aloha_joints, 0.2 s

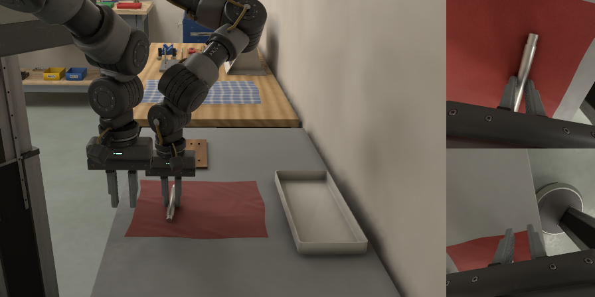R joints 94 0 -126 107 -54 -6 69, 413 -48 123, 0 0 -100, -82 -58 0, 23. L joints 70 19 -117 108 -63 -28 121, 363 148 16, 0 0 -100, -82 -57 0, 16. Torso joints 905. Base. Camera 998 -601 569, -51 77 -39, 83 56 2
[1.215, 0.335, -2.037, 1.883, -1.102, -0.496, 2.117, 0.14, 1.640, -0.004, -2.205, 1.864, -0.937, -0.108, 1.197, 0.21, 0.905, 0.000, 0.000, 0.000]

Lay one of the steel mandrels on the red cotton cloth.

[1.215, 0.335, -2.036, 1.881, -1.101, -0.496, 2.115, 0.09, 1.639, -0.004, -2.206, 1.863, -0.937, -0.108, 1.197, 0.21, 0.905, 0.000, 0.000, 0.000]
